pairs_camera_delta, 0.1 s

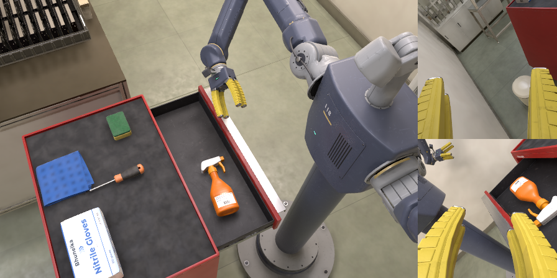R 82 -99 1299, 26 91 -33, -68 41 60, 65. L 411 519 730, -92 28 27, 8 -53 84, 110. Camera 2095, 1 -53 -85

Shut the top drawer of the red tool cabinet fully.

R: position x=+5 y=-23 z=+20 rotation rx=-1.9 ry=+11.7 rz=+6.9 grip=-1 | L: position x=+0 y=+0 z=+0
